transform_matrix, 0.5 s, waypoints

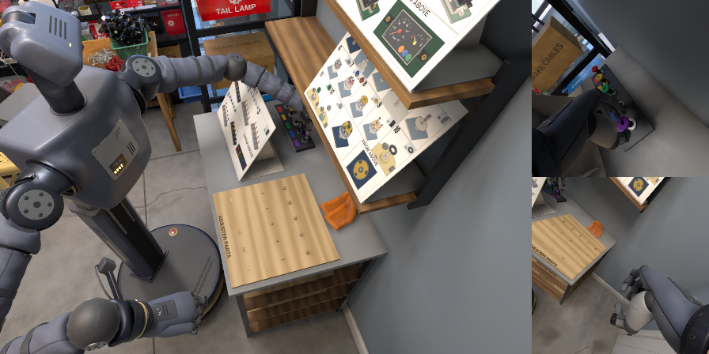R 442 -300 352, 0 0 -100, 76 65 0, 11, tips 17 28 107, 17 66 108, 6 43 74, -10 40 66, -21 39 60. L 514 561 70, 7 -12 -99, 48 -87 14, 30, tips 15 -24 124, 24 -69 126, 6 -69 125, -10 -40 66, -21 -39 60. Base. Camera 661 -401 1082, -19 55 -81, 95 31 -1
right matrix: -0.648 0.762 -0.003 0.442 0.762 0.648 0.004 -0.300 0.005 0.000 -1.000 0.352; gripper: 0.011; thumb: 0.017 0.028 0.107; index: 0.017 0.066 0.108; middle: 0.006 0.043 0.074; ring: -0.010 0.040 0.066; little: -0.021 0.039 0.060
left matrix: 0.874 0.480 0.068 0.514 0.485 -0.866 -0.123 0.561 0.000 0.140 -0.990 0.070; gripper: 0.030; thumb: 0.015 -0.024 0.124; index: 0.024 -0.069 0.126; middle: 0.006 -0.069 0.125; ring: -0.010 -0.040 0.066; little: -0.021 -0.039 0.060
base: 0.000 0.000 0.000

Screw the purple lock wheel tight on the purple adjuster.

right matrix: -0.648 0.762 -0.003 0.442 0.762 0.648 0.005 -0.300 0.006 0.000 -1.000 0.351; gripper: 0.012; middle: 0.006 0.043 0.073; little: -0.021 0.039 0.059
left matrix: 0.867 0.494 0.066 0.513 0.499 -0.859 -0.118 0.561 -0.002 0.136 -0.991 0.070; gripper: 0.031; middle: 0.006 -0.071 0.126
base: 0.000 0.000 0.001
